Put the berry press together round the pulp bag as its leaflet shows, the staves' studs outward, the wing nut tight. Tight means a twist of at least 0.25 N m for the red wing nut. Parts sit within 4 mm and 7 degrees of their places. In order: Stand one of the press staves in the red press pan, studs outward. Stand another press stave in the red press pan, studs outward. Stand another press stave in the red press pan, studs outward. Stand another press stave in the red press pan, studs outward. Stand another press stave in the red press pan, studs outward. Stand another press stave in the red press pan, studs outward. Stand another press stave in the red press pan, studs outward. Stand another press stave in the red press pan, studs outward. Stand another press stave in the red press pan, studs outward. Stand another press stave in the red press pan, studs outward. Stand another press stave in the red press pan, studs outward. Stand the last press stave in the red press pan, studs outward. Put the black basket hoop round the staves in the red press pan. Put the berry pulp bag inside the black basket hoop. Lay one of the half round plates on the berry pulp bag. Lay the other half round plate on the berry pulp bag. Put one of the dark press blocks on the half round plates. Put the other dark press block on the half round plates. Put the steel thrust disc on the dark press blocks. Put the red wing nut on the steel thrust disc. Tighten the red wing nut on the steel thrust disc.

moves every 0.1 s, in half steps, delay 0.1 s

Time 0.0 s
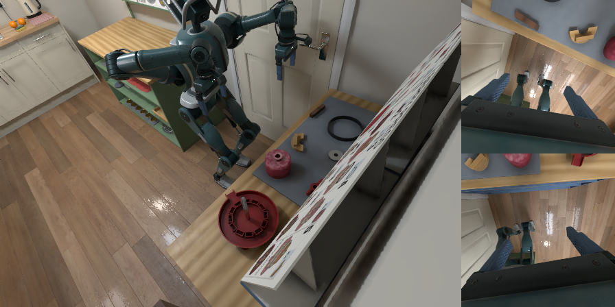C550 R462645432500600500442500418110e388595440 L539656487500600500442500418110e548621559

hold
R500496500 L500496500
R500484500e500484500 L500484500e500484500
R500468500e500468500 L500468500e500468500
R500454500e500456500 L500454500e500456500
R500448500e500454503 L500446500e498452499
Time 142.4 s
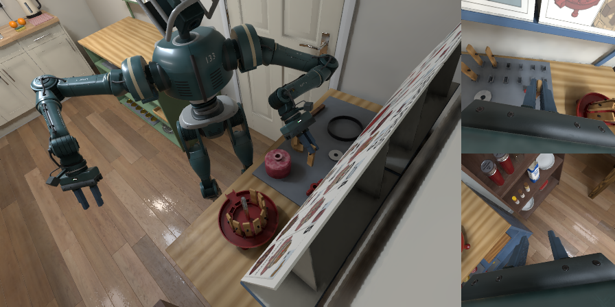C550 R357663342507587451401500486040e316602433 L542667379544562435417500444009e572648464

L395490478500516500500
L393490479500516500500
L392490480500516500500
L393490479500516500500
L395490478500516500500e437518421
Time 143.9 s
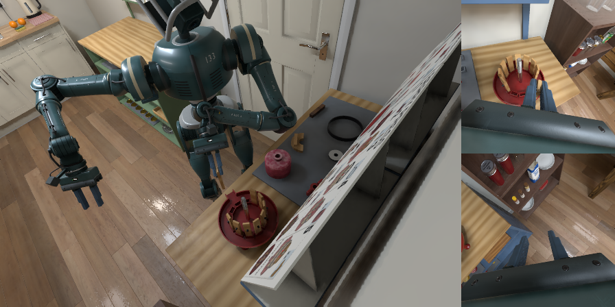C550 R357663342507587451401500486040e316602433 L463662355511562422401500487009e524658414

L512534415500518500500e526494508
L521546432499512501500e529504513
L520556453499508501500
L515558473
L511550486500502500500
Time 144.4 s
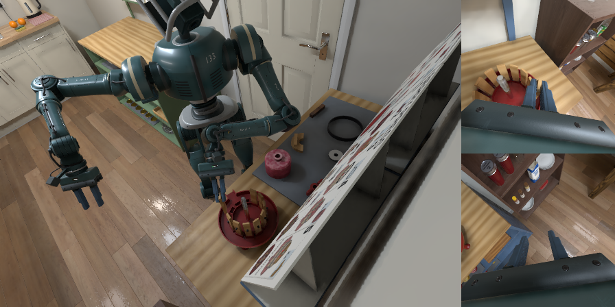C550 R357663342507587451401500486040e316602433 L465672340503562422400500497009e528658415

L505540494
L504532498
L503526500
L501520501
hold
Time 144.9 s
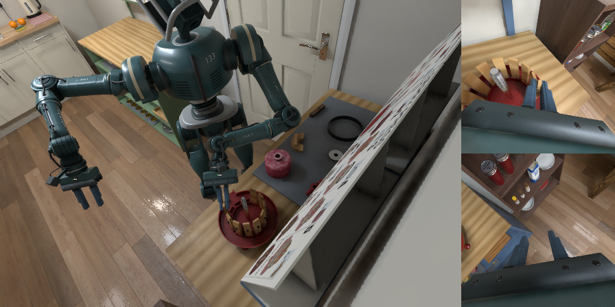C550 R357663342507587451401500486040e316602433 L466682339502562422400500497009e529662419

L500504500
hold
L500500500
hold
L501502501
L500504500
L500508500
L500510500
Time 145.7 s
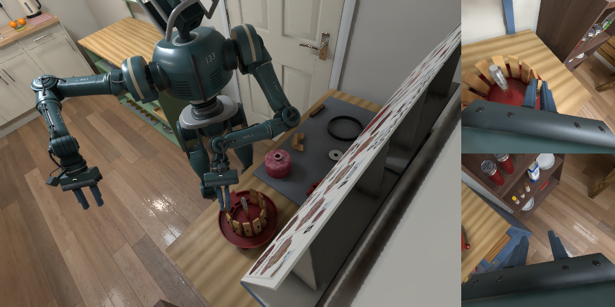C550 R357663342507587451401500486040e316602433 L467683339502562422400500497009e529663419

L500510500
L500510500
L500510500
L500508500
L500508500
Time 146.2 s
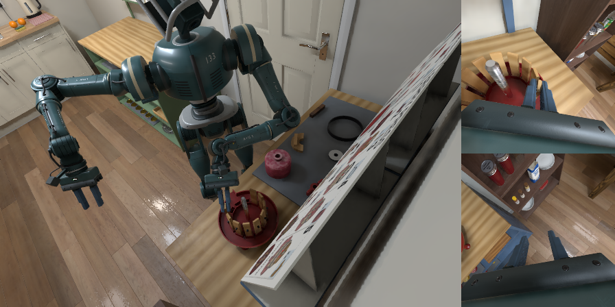C550 R357663342507587451401500486040e316602433 L467686339502562422400500497009e529664420

L499508501
L499508501
L500506500
L500506500
hold
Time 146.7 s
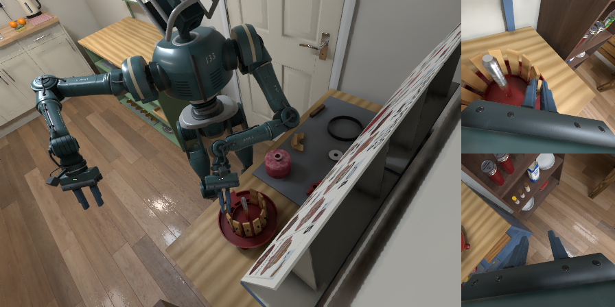C550 R357663342507587451401500486040e316602433 L467687339502562422400500497009e529665421

L500504500
hold
L500504500
L500500500
hold
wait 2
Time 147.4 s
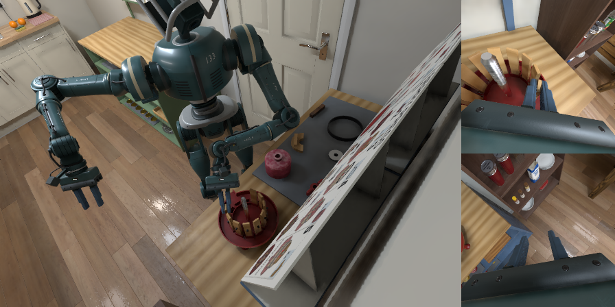C550 R357663342507587451401500486040e316602433 L467688339502562422400500497009e529665421

hold
hold
L500500500500500500514
L500500500500500500510
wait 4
L501492499
L501484499
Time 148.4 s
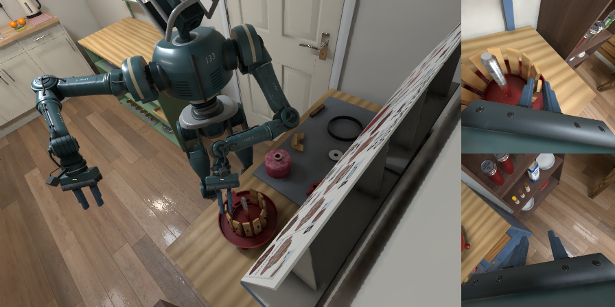C550 R357663342507587451401500486040e316602433 L467688339502562422400500497019e529665421

L501472501
L500462503
L500458506
L502458513500498500505
L508460532500496500500
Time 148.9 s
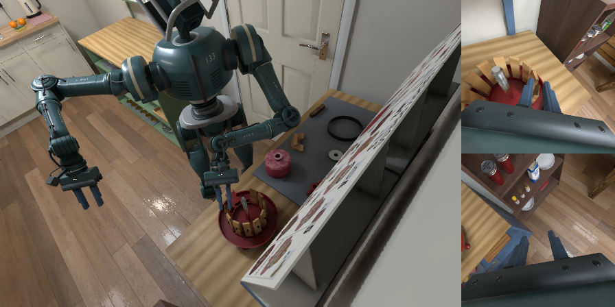C550 R357663342507587451401500486040e316602433 L467679340502562422400500497019e529662419

L513462553500492500507
L526464569500488500500e523500511
L543466571500486500500e532498516
L568476565500484500500e545500528
L588486556500482500500e555502541
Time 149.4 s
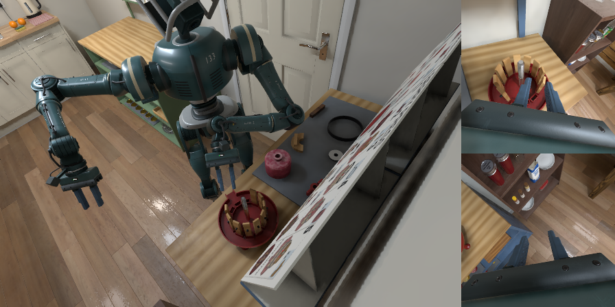C550 R357663342507587451401500486040e316603433 L474670355509562422401500488028e537662423

L599498544500482500500e565498551
L601506535500482500504e567496558
L604510532501482499500e567492563
L604510532501482499500e564488569
L601512532500482500497e563482573
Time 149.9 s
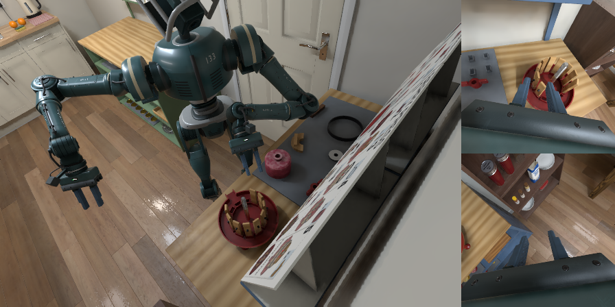C550 R357663342507587451401500486040e316602433 L500670366521562424404500473032e554661439

L600512534500484500500
L600512534500484500500
L603510534500482500500
L603508534500482500500
L601508532501484499500e546446579
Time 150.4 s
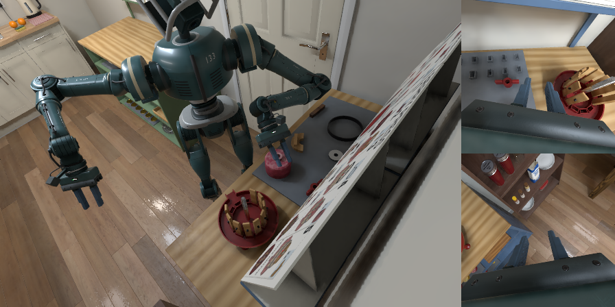C550 R357663342507587451401500486040e316602433 L527673375532562429409500458029e569653460

L604508532501484499500e542436578
L604506532500484500500
L603504534500482500500
L603504534500482500500
L600506531500484500500
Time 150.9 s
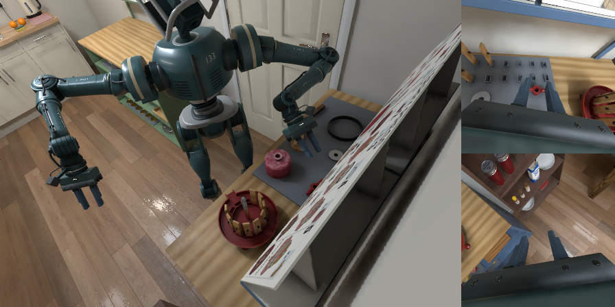C550 R357663342507587451401500486040e316602433 L551674382542562434415500447029e576639477

L601506530500484500500
L601508530500484500500
L603508528500484500500
L597512523500484500500
L588516517500486500500
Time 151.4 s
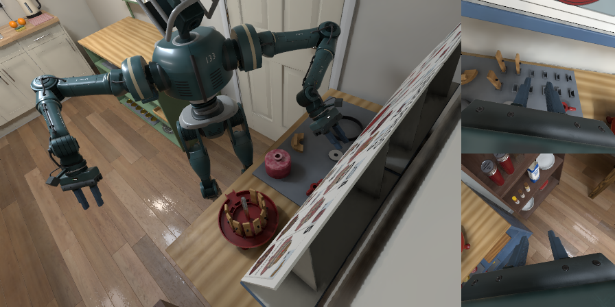C550 R357663342507587451401500486040e316602433 L581676391552562441425500434029e578620491

L575524502500490500500
L565528490501494499500
L549534480
L537532475
L530534474
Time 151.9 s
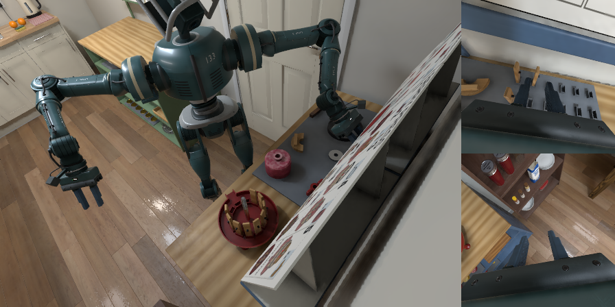C550 R357663342507587451401500486040e316602433 L598683389556562445430500429029e578624489

L528532474
L526532472
L526530472
L525530474
L525526477
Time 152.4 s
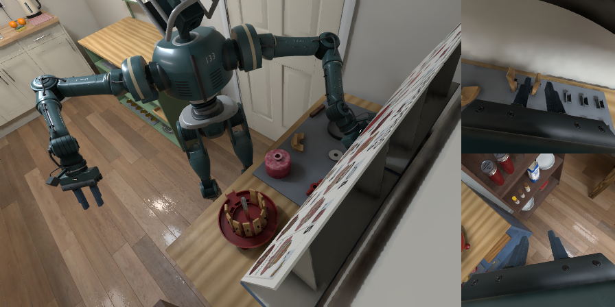C550 R357663342507587451401500486040e316602433 L605692382556562445430501429029e577634483

L519520482e498516482
L511514488
L505506494
hold
hold
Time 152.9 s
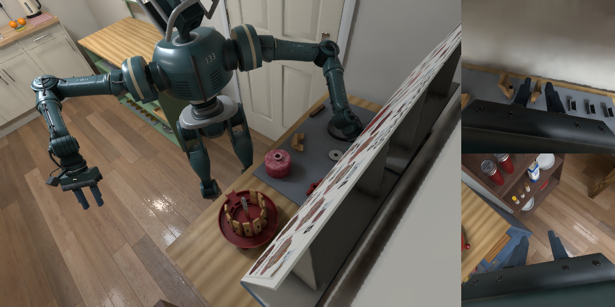C550 R357663342507587451401500486040e316603433 L609696378556562445430501429029e577637480

hold
L500500500500498500470
hold
hold
hold
hold
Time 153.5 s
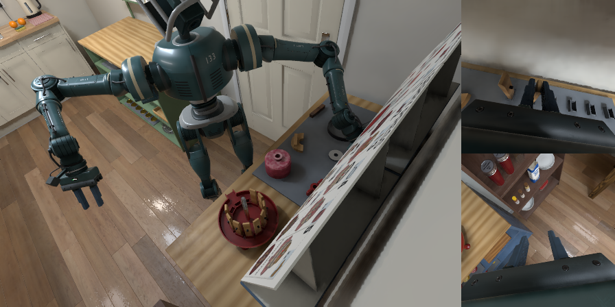C550 R357663342507587451401500486040e316603433 L609696379556562445430501428009e577637480

hold
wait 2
L500494500
L500486500
L500482500
L499480501
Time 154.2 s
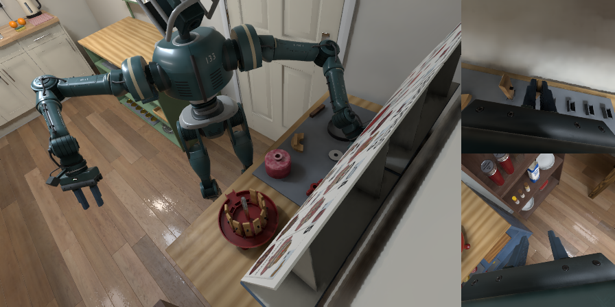C550 R357663342507587451401500486040e316603433 L609694378556562445430500428009e577636480

L495478506
L486474512
L477470522
L468466531
L464462535
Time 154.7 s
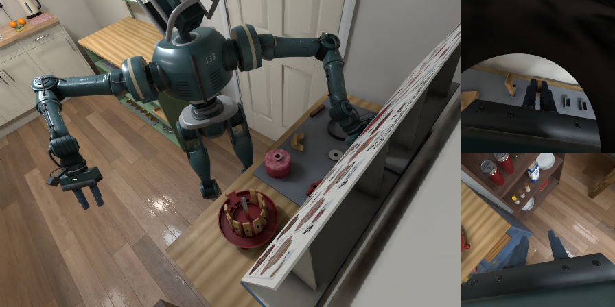C550 R357663342507587451401500486040e316603433 L604686383556562445430500428009e578630485

L461460538
L461458538
L460456537500502500500
L453454530500504500500
L441456521500506500500
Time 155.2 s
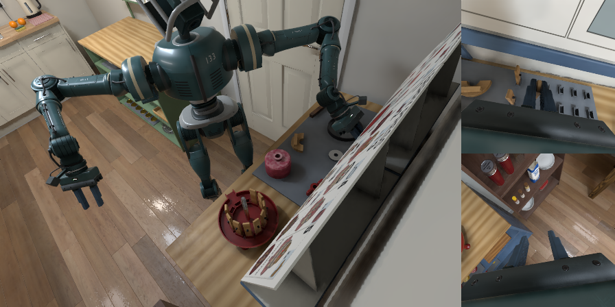C550 R357663342507587451401500486040e316603433 L593675392556562444429500429009e578616492

L428460501500510500500
L420466480500514500500
L414474460499518501500
L412480447500520500500
L409480442500520500500
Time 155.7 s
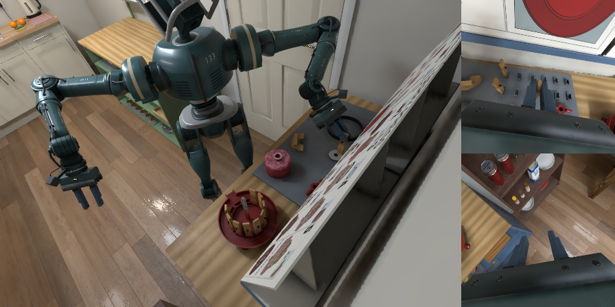C550 R357663342507587451401500486040e316603433 L572667386548562438420500439009e578623488

L408480440500520500500
L408482443500522500500e491566425
L406482445500524500500e486556421
L405480452500524500500e484546424
L404480456499526501500
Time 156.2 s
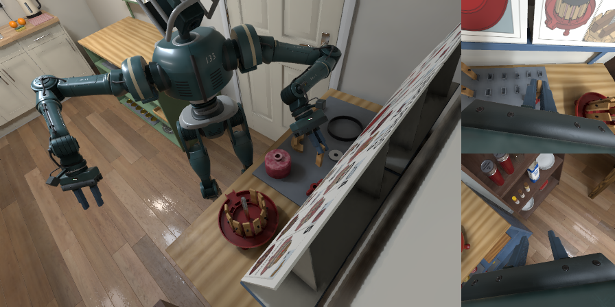C550 R357663342507587451401500486040e316603433 L548661372534562430410501457009e576640468

L403478460499528501500
L401478462500532500500
L397476463500534500500
L394478466500534500500
L396480468500534500500
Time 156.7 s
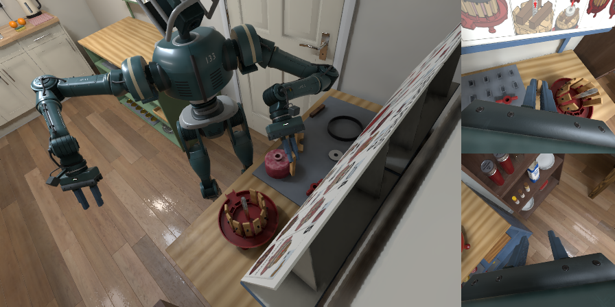C550 R357663342507587451401500486040e316603433 L521656362513562423401500484009e569647450

L397482466500534500500e467504433
L397486469499534501500
L392492475499536501500
L390504479500536500500
L393516482500536500500
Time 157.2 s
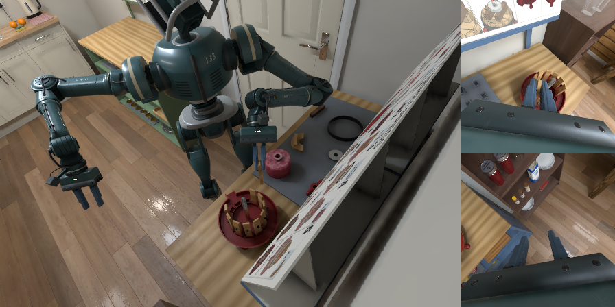C550 R357663342507587451401500486040e316603433 L493653355488562422401501515009e558650433

L398528483499536501500
L405538484499534501500
L416550484500530500500e468516478
L433556484500526500500e474516487
L460562481500518500500
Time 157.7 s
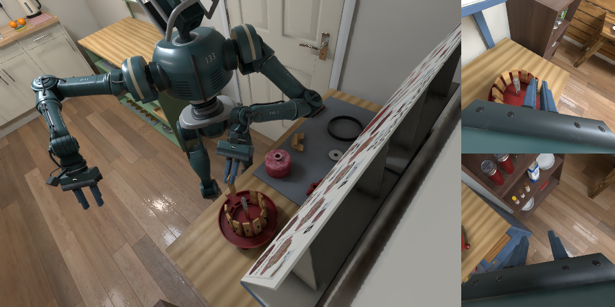C550 R357663342507587451401500486040e316603433 L469664350467562429410501543009e549654426

L484566485500510500500
L497560489500506500500
L500552494
L501540496
L501532499
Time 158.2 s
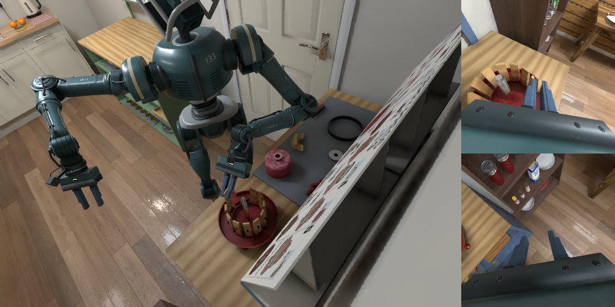C550 R357663342507587451401500486040e316603433 L467678347463562431412501548009e547660429

L500524500
L500518500
hold
L500504500
hold
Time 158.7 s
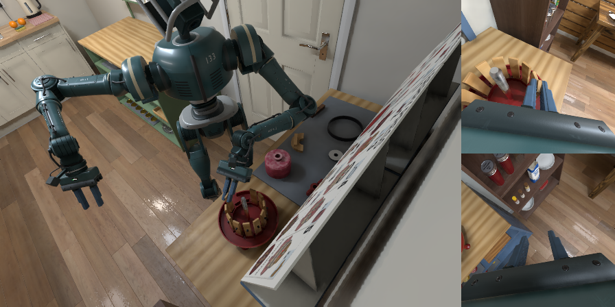C550 R357663342507587451401500486040e316603433 L467682347463562431412501548009e547662430

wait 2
L500502500
L500506500
L500510500
L501510501
L501510501
L500510500
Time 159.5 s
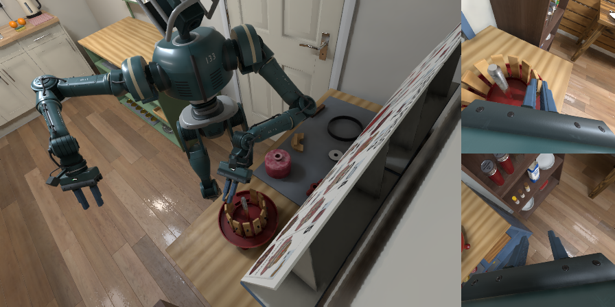C550 R357663342507587451401500486040e316603433 L467684347463562431412501548009e546662431

L500510500
L500508500
L500508500
L500508500
L500508500
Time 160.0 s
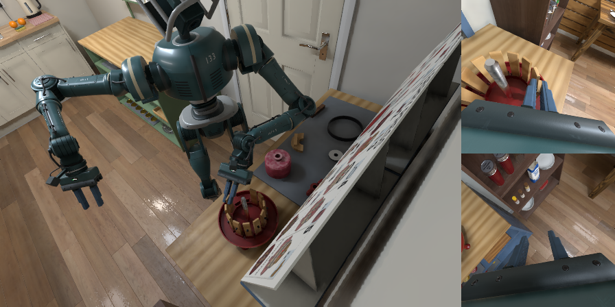C550 R357663342507587451401500486040e316603433 L467686347463562431412501548009e546663432

L500506500
L499506499
hold
L500504500
hold
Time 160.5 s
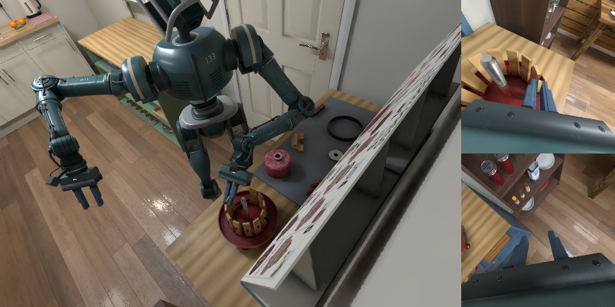C550 R357663342507587451401500486040e316603433 L467688347463562431412501548009e546664432

L500504500
hold
L500504500
hold
L500500500
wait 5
L500500500500500500515
L500500500500500500510
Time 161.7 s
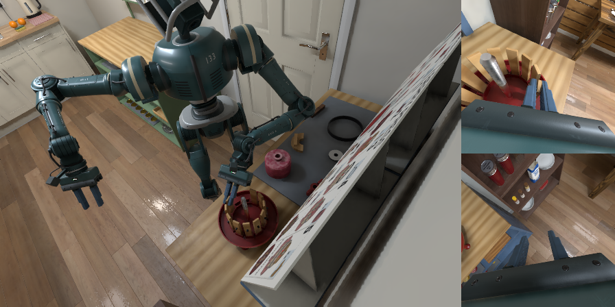C550 R357663342507587451401500486040e316603433 L467688347463562431412501548009e546664432

hold
hold
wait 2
L500492500
L500484500
L500474500
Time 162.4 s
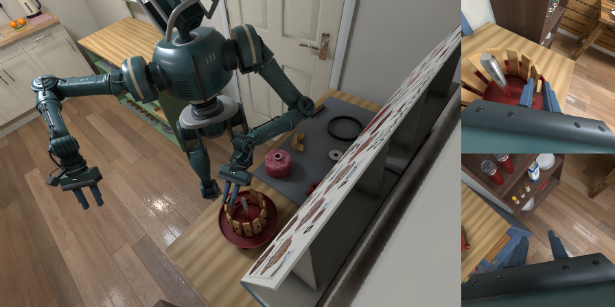C550 R357663342507587451401500486040e316603433 L467687347463562431412501548019e546664432

L500466500
L503458503501498501500
L509456505500496500503
L524456512500492500500
L542454520500486500506
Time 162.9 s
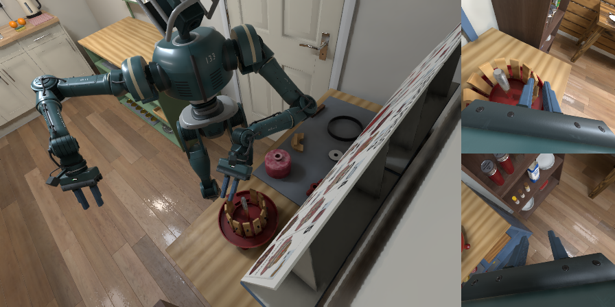C550 R357663342507587451401500486040e316603433 L468679348464562430411500546019e547661430

L556448528500482500500
L567444531500478500503
L577446532500474500500
L586456532500470500500e543474533
L594468531500468500500
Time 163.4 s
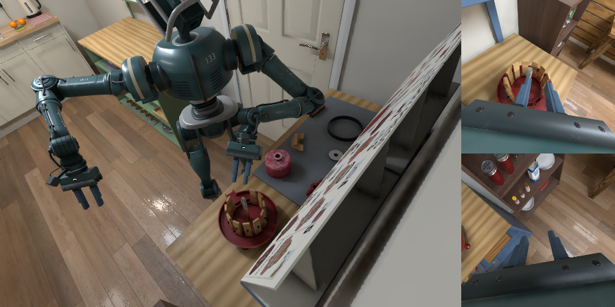C550 R357663342507587451401500486040e316603433 L483665355476562425405500531028e555656435

L600478531500468500500
L606492531500468500500
L607500530500466500505
L607504530500466500500
L607506530501466499500
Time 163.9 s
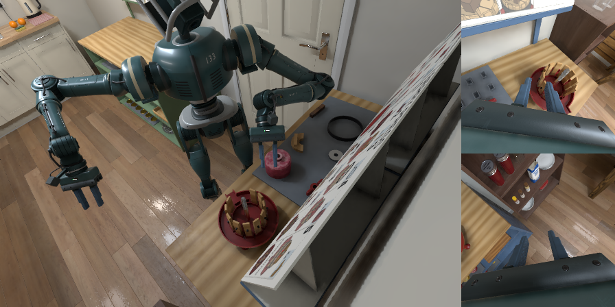C550 R357663342507587451401500486040e316603433 L512660364501562421400500499033e569650453

L605506528501468499497e533466564
L604506530500468500500e529462563
L603506531500468500500e524460564
L603508534500470500500
L602510538500470500500
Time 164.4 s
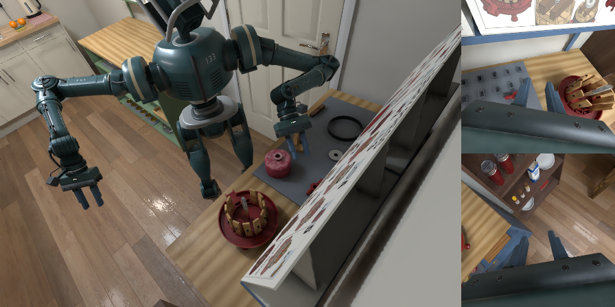C550 R357663342507587451401500486040e316602433 L540662372523562425405500470030e576640471

L600516542500472500500
L597518543500476500500
L596520544501478499500
L592522548500480500500
L589524551500482500500
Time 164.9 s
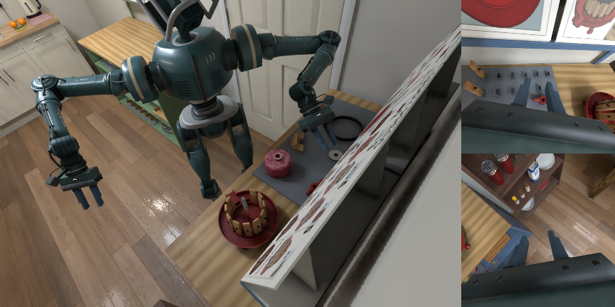C550 R357663342507587451401500486040e316602433 L566666383540562432414500449030e578623488

L586526551500482500500
L585526550500482500500
L588526553500482500500
L588524553501484499500
L583526546501484499500
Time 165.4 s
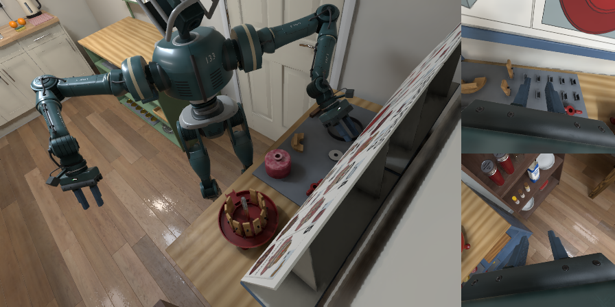C550 R357663342507587451401500486040e316602433 L589673397550562439423500436030e576605497

L577528532500486500500
L567534514500490500500
L555538497500494500500
L542538485
L535534478500498500500
